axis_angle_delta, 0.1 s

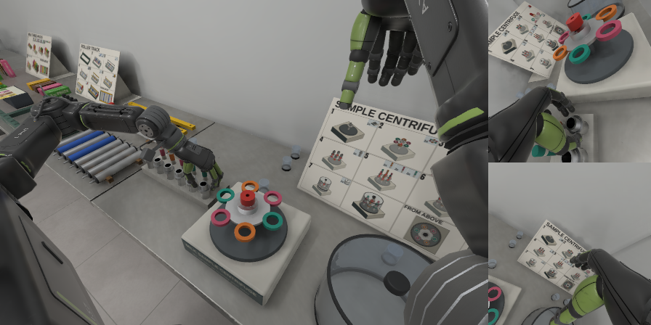R 520 -211 422, 0 0 -100, 100 0 0, 96, tips 15 -12 123, 21 106 124, 4 106 125, -13 107 122, -28 104 102. L 441 120 78, 0 0 -100, -60 80 0, 38, tips 16 -20 124, 23 -73 125, 6 -73 125, -10 -40 66, -21 -39 60. Base. Camera 164 -307 550, 57 54 -62, 67 -74 -3

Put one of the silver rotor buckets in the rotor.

right position: 0.0 0.0 0.0
left position: 0.0 0.0 0.0; gripper: 3.0; thumb: -0.1 -0.4 0.0; index: 0.0 0.5 0.0; middle: 0.0 0.4 0.0; ring: 0.0 0.0 0.0; little: -0.1 0.0 0.0
base: 0.0 0.0 0.0
